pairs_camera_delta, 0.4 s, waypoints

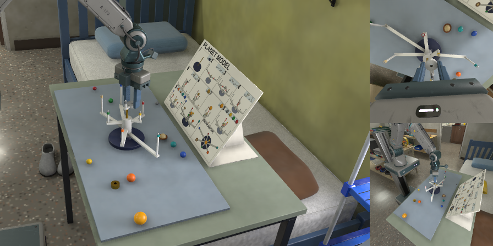R -172 -69 1331, -9 83 55, 80 39 -46, 31. Base. Camera 865, 9 -83 -56

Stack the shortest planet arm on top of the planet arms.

position x=-15 y=+6 z=+8 grip=-31 | base forward=+0 left=+0 turn_left=+0.0
